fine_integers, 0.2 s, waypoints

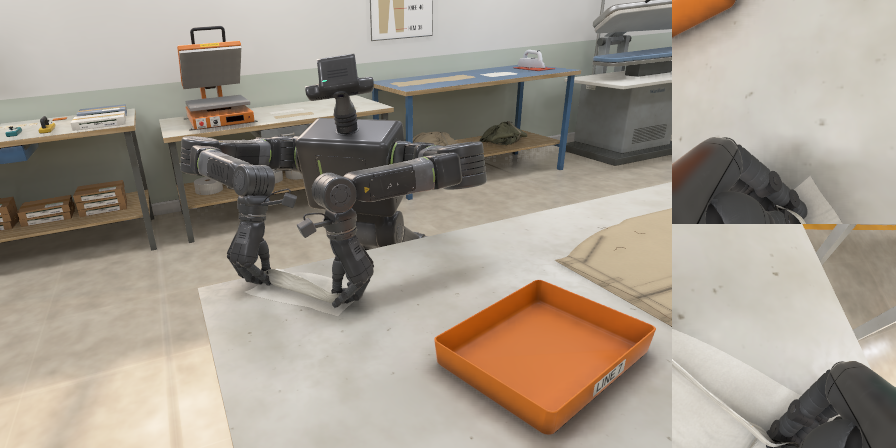R 572 2 866, -33 10 -94, 93 -12 -34, 0, tips 15 43 124, 23 50 126, 6 46 125, -13 47 122, -28 49 109. L 600 192 872, -6 -47 -88, -12 -87 47, 0, tips 16 -47 125, 25 -54 127, 4 -51 126, -13 -47 121, -28 -48 109. Camera 1380 584 1407, -83 -41 -39, -42 91 -6
57227,168,86612,-21391,-18559,2723,0,1521,4315,12418,2304,4982,12554,592,4640,12538,-1264,4657,12197,-2797,4876,10897,59986,19208,87244,26462,-1788,-434,0,1585,-4676,12461,2547,-5448,12692,388,-5120,12557,-1293,-4712,12146,-2792,-4844,10898

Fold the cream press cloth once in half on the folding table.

57193,171,86311,-21383,-18559,2745,0,1916,7247,10953,1878,3299,11774,480,3847,12093,-1264,4653,12199,-2789,4873,10898,59160,19335,87314,26462,-1790,-462,0,1866,-7856,10909,1884,-3379,11793,474,-4183,12066,-1290,-4757,12141,-2785,-4841,10899
